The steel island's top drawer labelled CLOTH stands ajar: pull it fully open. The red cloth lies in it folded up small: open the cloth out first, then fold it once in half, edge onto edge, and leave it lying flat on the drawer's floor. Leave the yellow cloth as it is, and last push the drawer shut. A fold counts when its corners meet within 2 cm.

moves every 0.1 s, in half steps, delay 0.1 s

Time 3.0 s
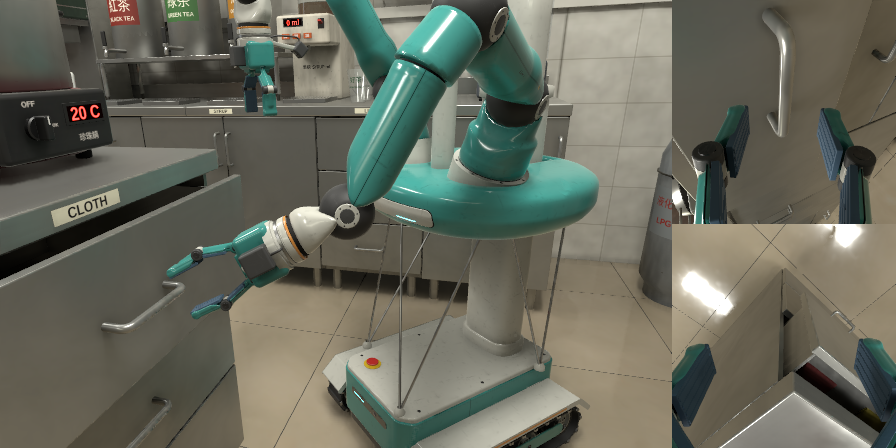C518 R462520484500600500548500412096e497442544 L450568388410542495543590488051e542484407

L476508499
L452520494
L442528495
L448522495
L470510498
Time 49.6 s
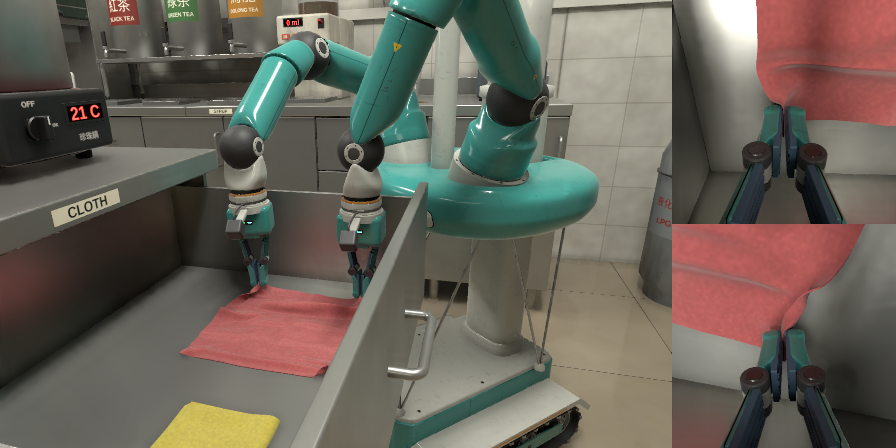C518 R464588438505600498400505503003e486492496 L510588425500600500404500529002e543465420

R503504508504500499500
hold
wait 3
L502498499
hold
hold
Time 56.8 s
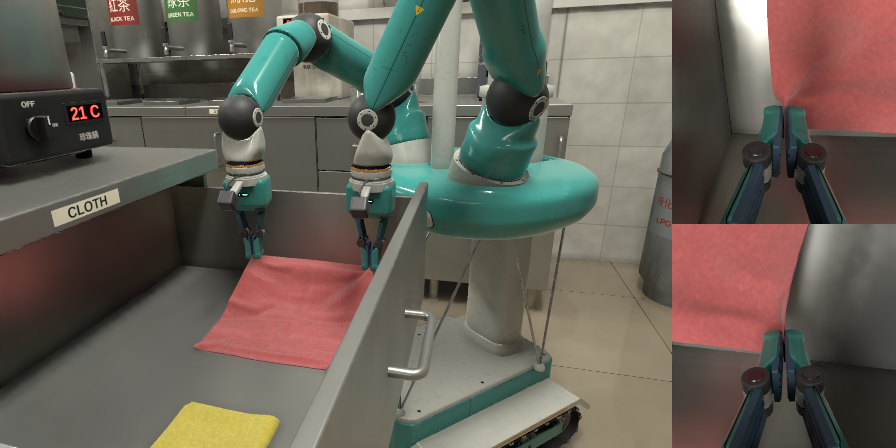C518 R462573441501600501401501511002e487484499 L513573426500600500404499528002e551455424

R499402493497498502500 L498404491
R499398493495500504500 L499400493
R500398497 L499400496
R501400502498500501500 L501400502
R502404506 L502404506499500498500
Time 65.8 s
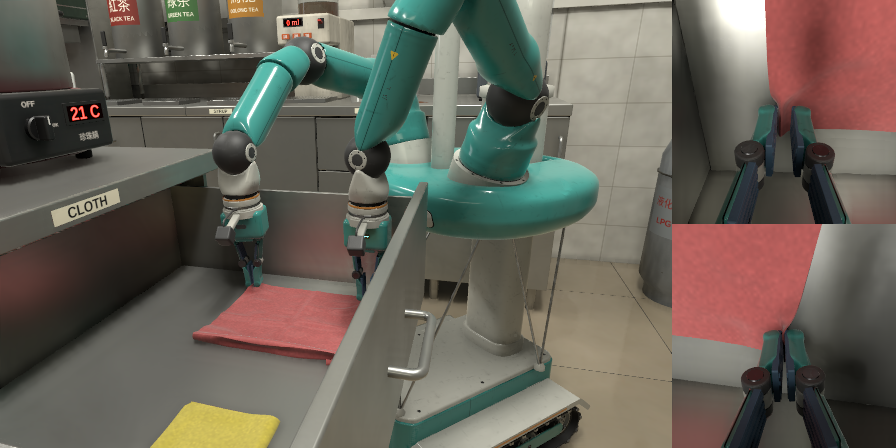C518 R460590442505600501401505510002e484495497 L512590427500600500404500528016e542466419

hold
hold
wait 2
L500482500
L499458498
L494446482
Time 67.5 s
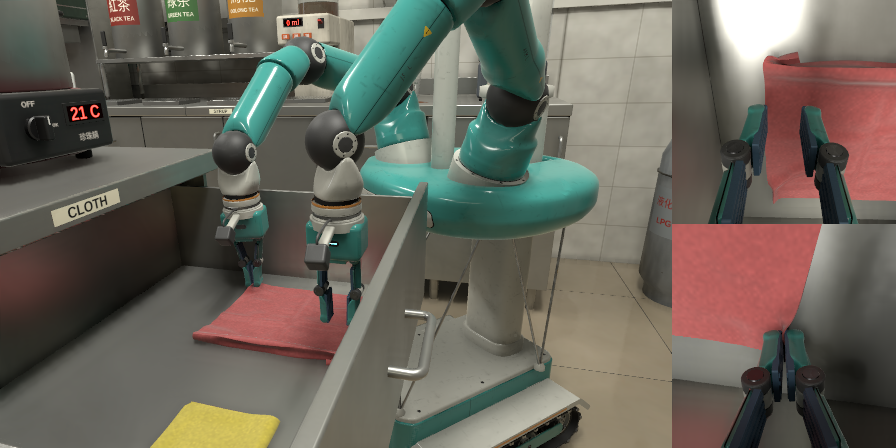C518 R460590442505600501401505510002e484495497 L500578389500600501404500528024e547470412

hold
hold
L492512481500500500476
L485528461
L482538455
L486536463
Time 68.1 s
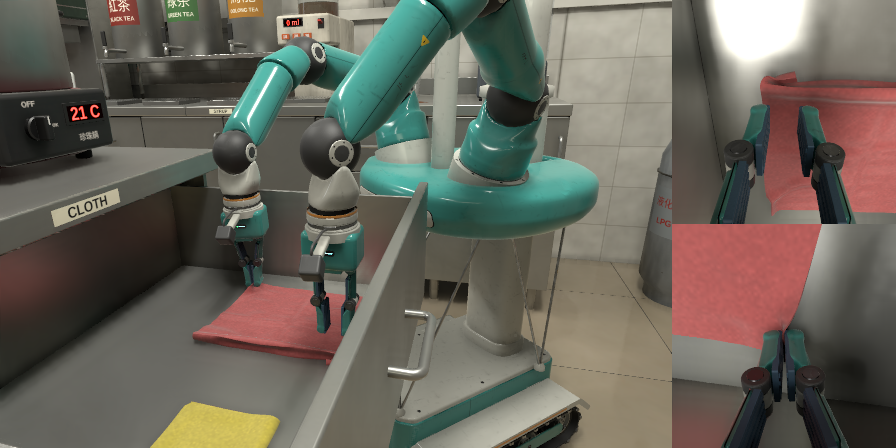C518 R460589442505600501401505510002e484495497 L498581385500600501404500528016e545475410

L494530482
L500526500
L502520509
L503516508
L505508493
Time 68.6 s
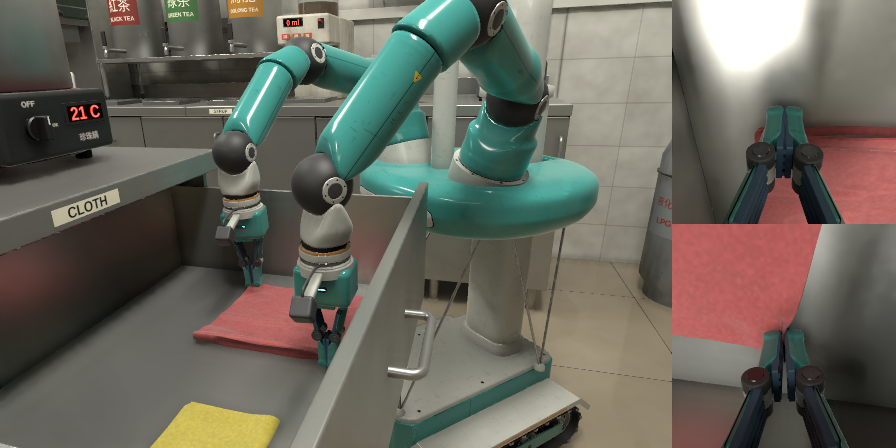C518 R460590442505600501401505510002e484495497 L496590381500600501404500528000e542483408

L506502482
L507504474
L508502471
L509502470
L509502470
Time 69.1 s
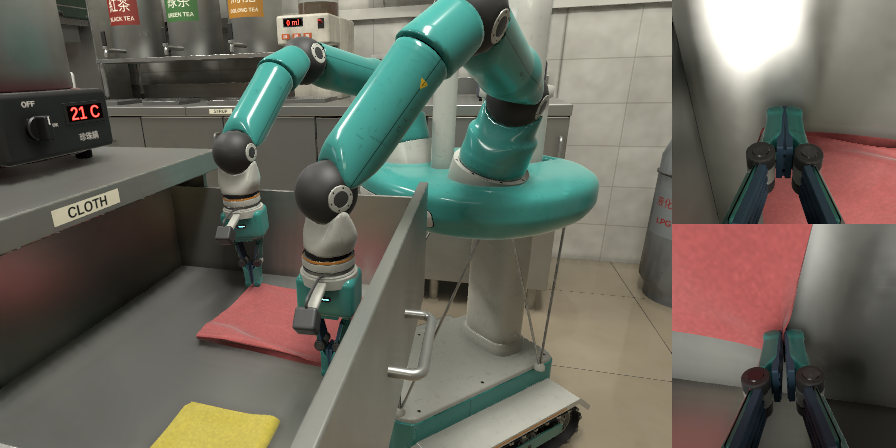C518 R460589442505600501401505510002e484495497 L497591376500600501404500528000e543485406

L509502470
L508500471
L506484482
L503466498
R501496502 L501452520
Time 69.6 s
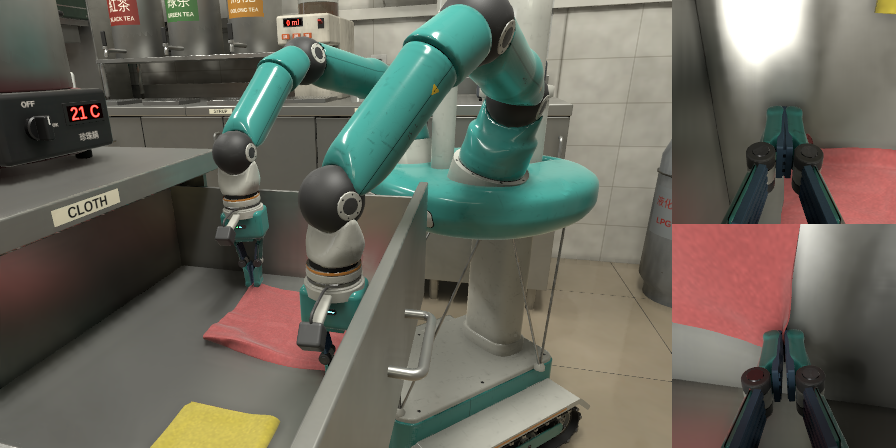C518 R460590442505600501401505510002e484495497 L499590370500600501404500528000e544488404

L500448538
L500454548
L502462547
L501478530
L502490512500500500500
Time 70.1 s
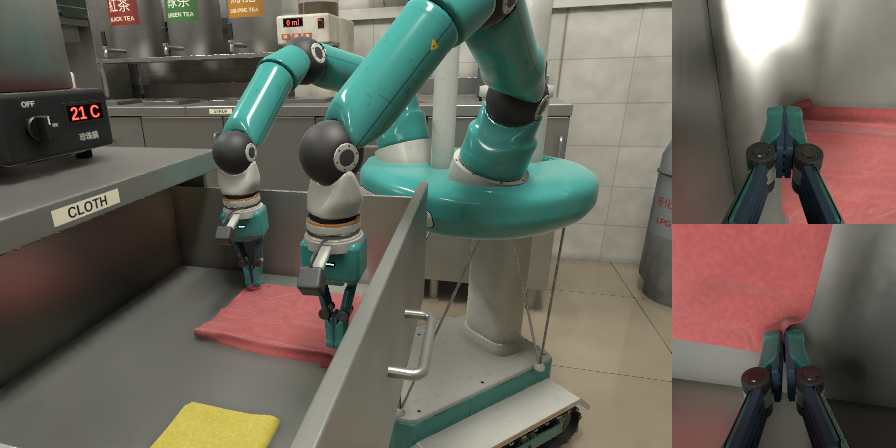C518 R460589442505600501401505510002e484495497 L499579379500600500404500528000e546475409

L501498502
hold
L501498504500500500526
L507498528
L513498556
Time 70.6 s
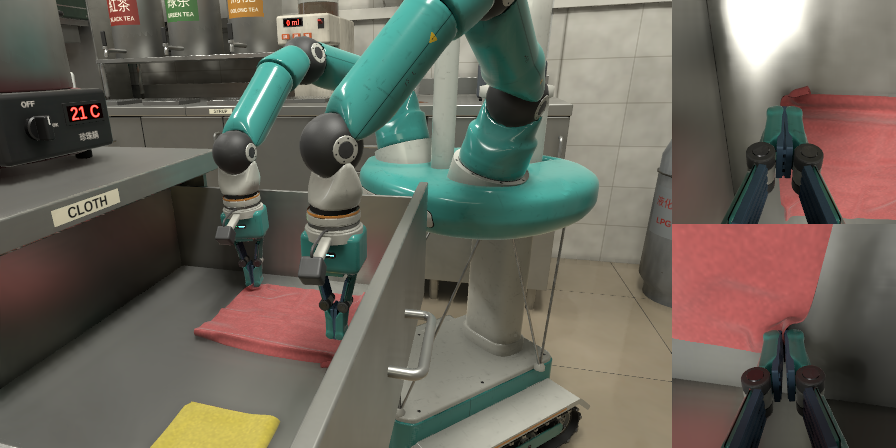C518 R460589442505600501401505510002e484495497 L499578380500600500404500528000e547474409

L519496582
L524498598
L526498604
L524498604
L524498604
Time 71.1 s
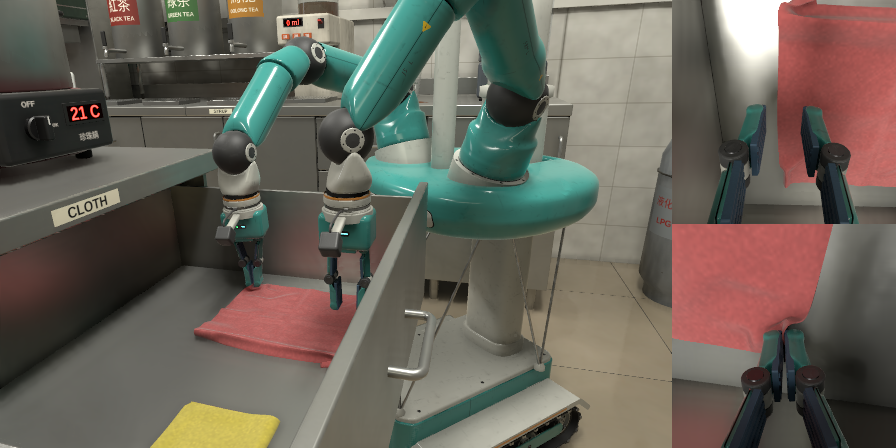C518 R460589442505600502401505510002e484495497 L504578402500600500404500528026e548465415

L524498601
L521498585
L517498563
L509498534
hold
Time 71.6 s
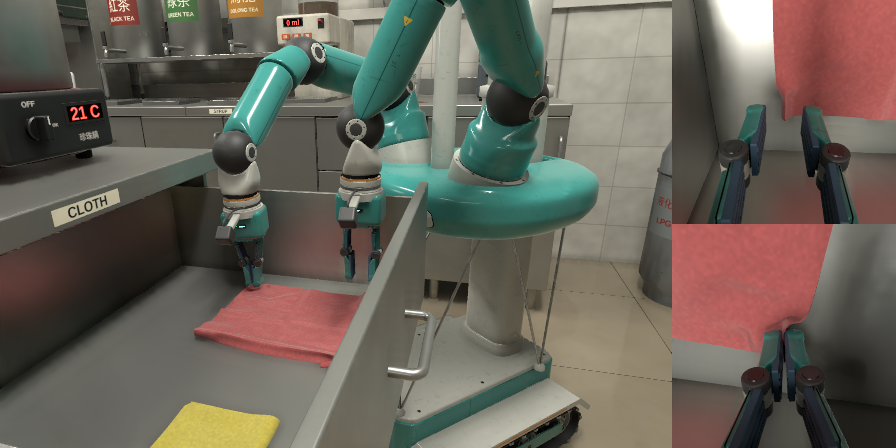C518 R460589442505600501401505510002e484495497 L509578425500600500404500528026e547458423

L501498502
hold
L501502502500500500496
L501522504
L499542508
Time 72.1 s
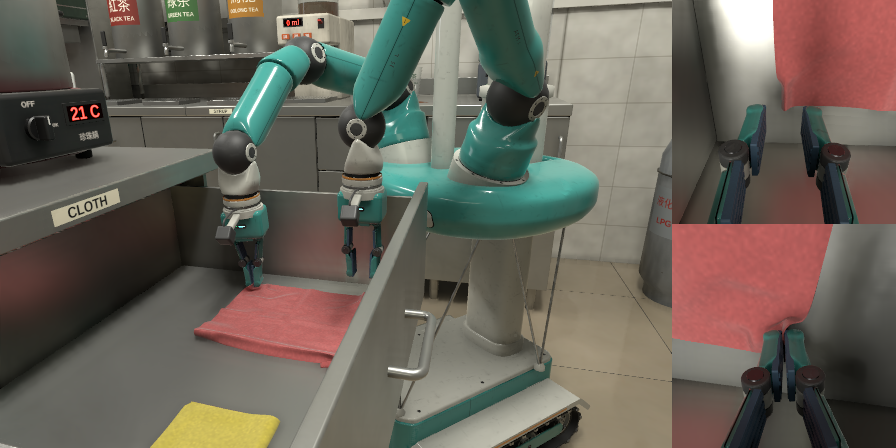C518 R460589442505600501401505510002e484495497 L510579426500600500404500528026e546458423

L499544508
L501536507
L502528503
L501522502
L500512500
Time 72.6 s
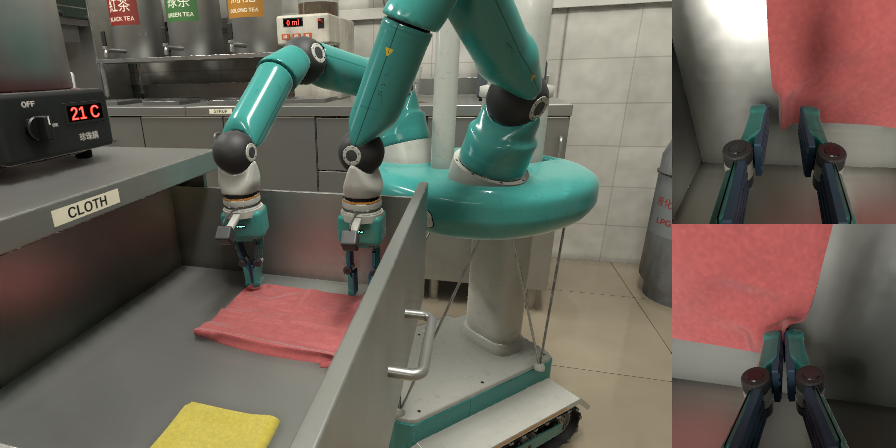C518 R460589442505600501401505510002e484495497 L510589428500600500404500528022e540466420

hold
hold
hold
L502500499500500500478
hold
hold
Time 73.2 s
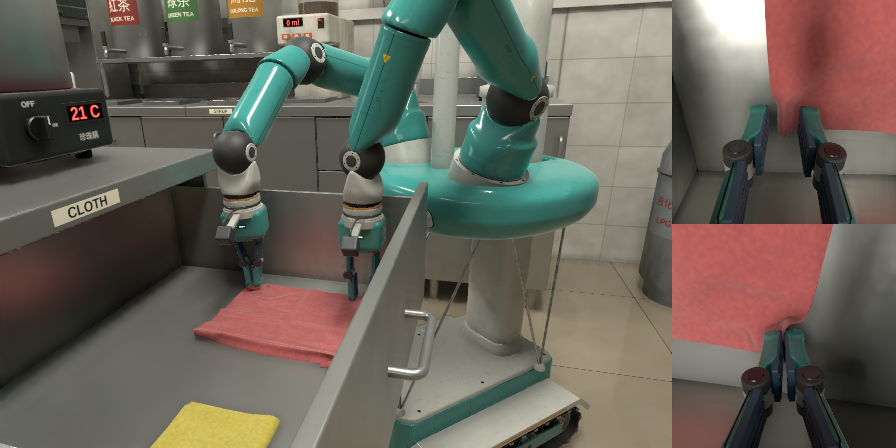C518 R460589442505600501401505510002e484495497 L510591428499600500404499528022e540467420

hold
hold
hold
hold
hold
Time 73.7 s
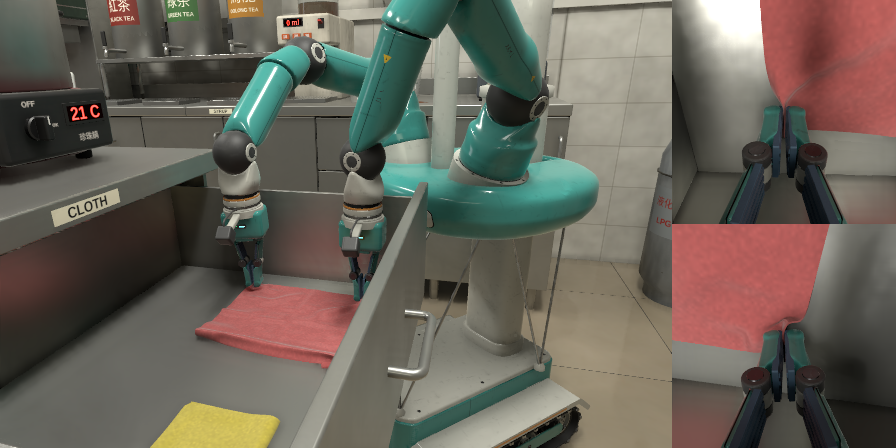C518 R460589442505600501401505510002e484495497 L510591428499600500404499528002e540467420

hold
hold
R504476499 L506476498
R506454498498500501500 L511452494
R508438497498500504500 L514434492
R506436498 L514432492
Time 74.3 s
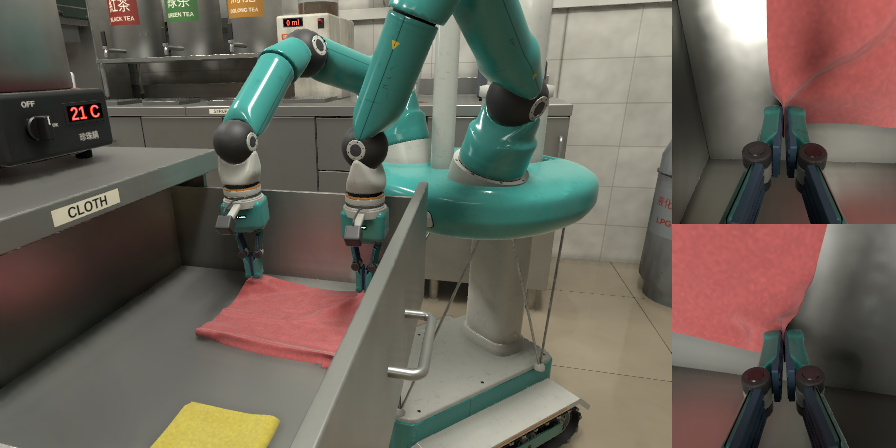C518 R461584441504600501401504510002e485491498 L511585427499600500404499528002e543463421

R503430495498500501500 L509426493
R502420493497500502500 L507418492
R501408494498500504500 L503408490
R499402493498500504500 L500402490
R498400491497500502500 L498400491
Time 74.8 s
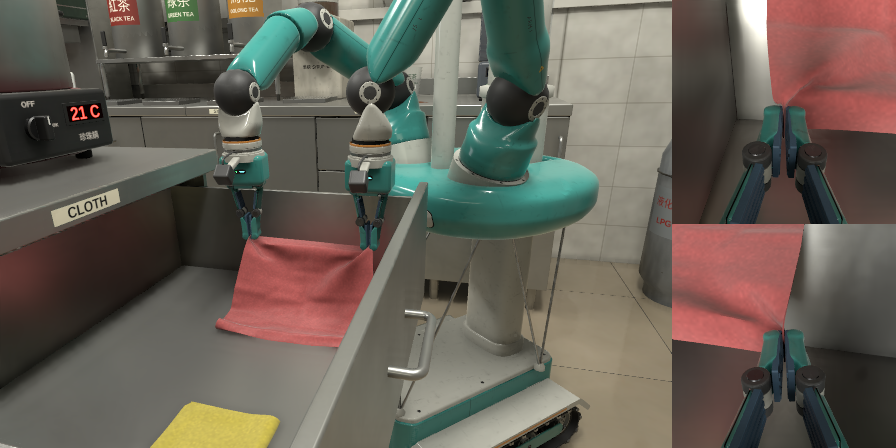C518 R461563440501600499401501510002e488479501 L513563425499600500404499528002e556450427

R499398493497500502500 L498398494
R500396497497500502500 L500398497
R501400502497500502500 L500402500
R501416504 L501416502
R501436504497500500500 L501436502
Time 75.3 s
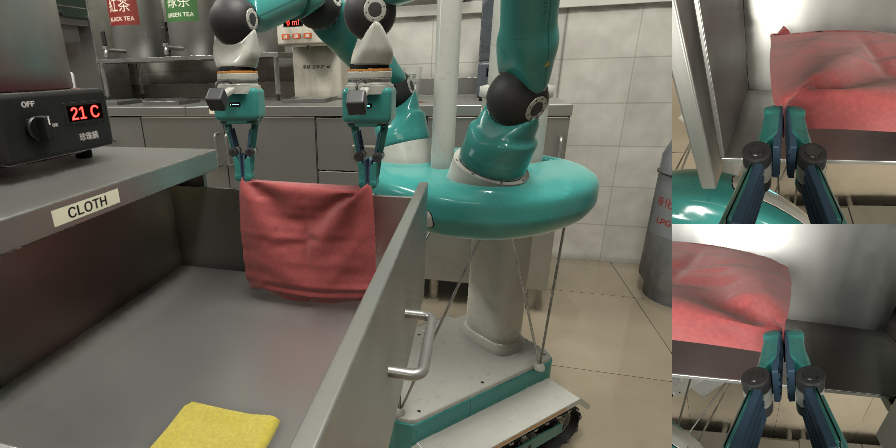C518 R461537439498600496401499510002e492468505 L512537424499600500404499528002e571440436

R501464502 L501464502
hold
R500498500 L500498500
hold
hold
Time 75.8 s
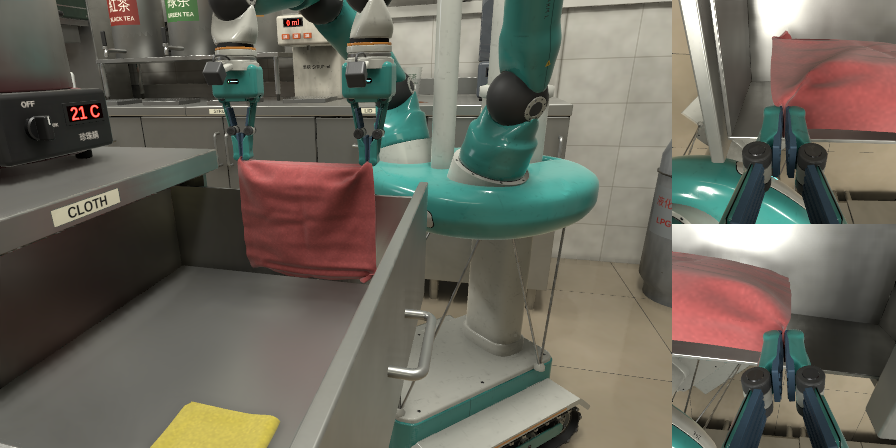C518 R461531439499600495401499510002e493465507 L512531424500600500404500528002e575438438

hold
hold
hold
R498520491 L498518491499496498500
R496544482497498500500 L495540481499492498500
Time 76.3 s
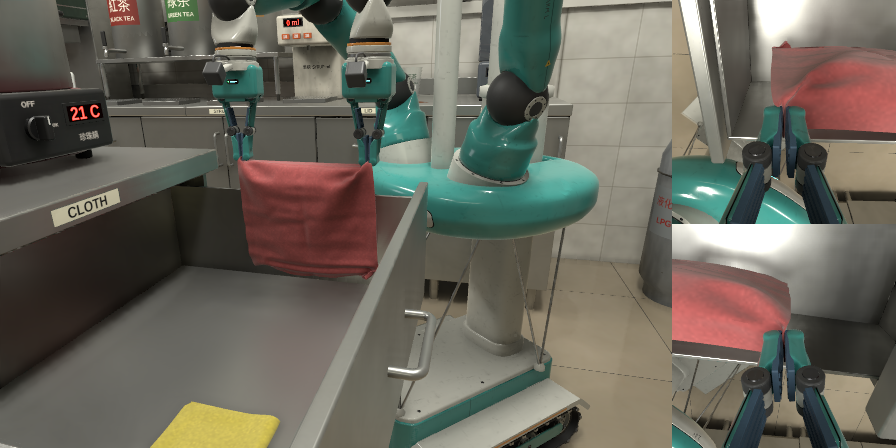C518 R461531439499600495401499510002e493466507 L512531424500600500404500528002e575438438

R492558473493498498500 L490554472500488500500
R490556467489500499500 L490554467500486500500
R487554462485500497500 L489552460500480500500
R487554454480500498500 L487552452498474501500
R484554451480500498500 L485552448498472501500
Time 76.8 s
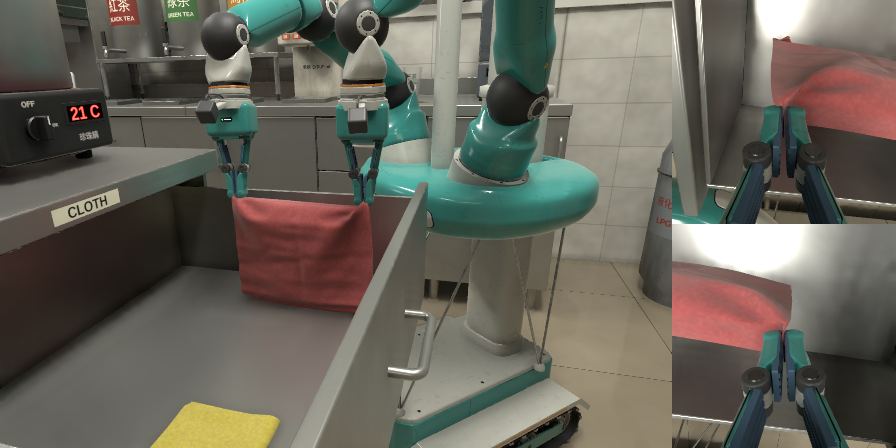C518 R459546431501599486400502510002e490474502 L510546415500600501401500514002e566444431

R484550451480500498500 L486550450500472500500
R487550454480500498500 L486550453500472500500
R486550457482500496500 L485548456498472501500
R487546462483500495500 L488544459498474501500
R490538467485500497500 L491538466497478500500
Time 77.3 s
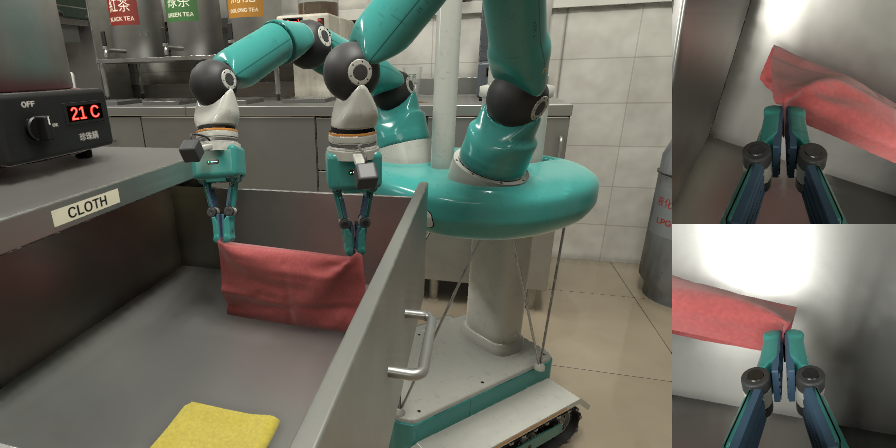C518 R455561418504595470401507509002e487487498 L505560402500600501401500488002e557453422

R494522479490500497500 L497522480499486498500
L499506493
hold
L501496502
hold
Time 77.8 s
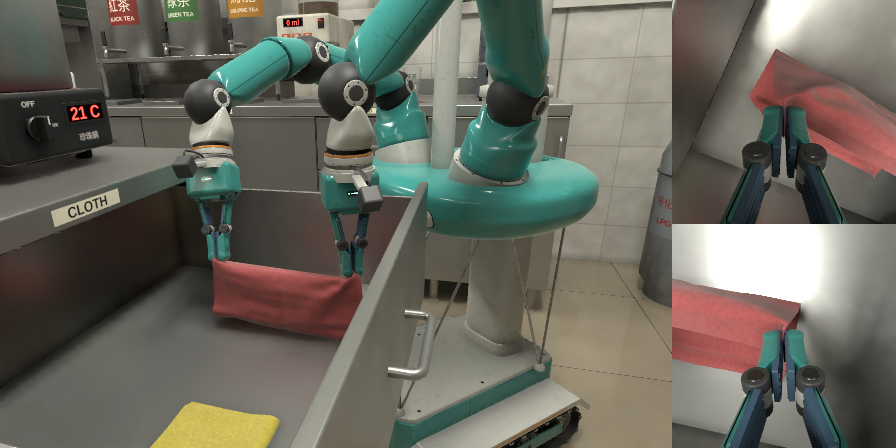C518 R454565415506593465401509509002e486494496 L504564398501600500402501480002e554458419

hold
L501496502
L501494502
hold
L501496502
L501498502
hold
R502502499497500502500 L500504497498506501500
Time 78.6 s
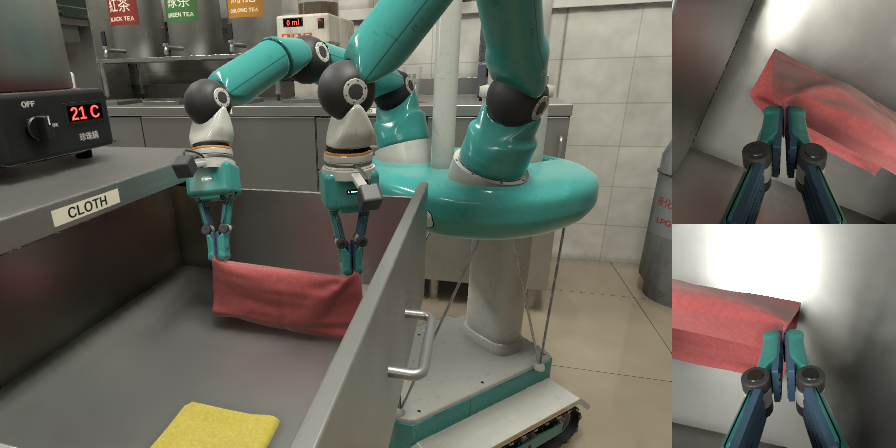C518 R454565415506593465401509509002e486494496 L504564399501600500402501480002e554458419

R503512495495500507500 L501514489500520500500
R506522498495500507500 L502524486500532500500
R508530501498502507500 L503534490500540500500
R511534514505502503500 L506538508500544500500
R515536529515498496500 L508538527500542500500
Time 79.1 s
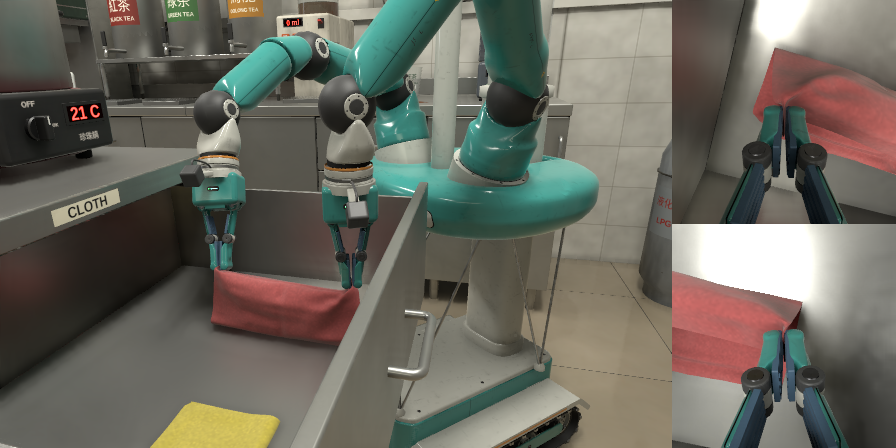C518 R454570414501593462401505509002e486492496 L504569397501600500400501501002e552461417

R514538537521498494500 L511540537498532501500
R514540537519498495500 L511542540500522503500
R513542533516500498500 L510542535501512502500
R511540527512500498500 L510540528500506500500
R508536519508500501500 L506536521500504500500
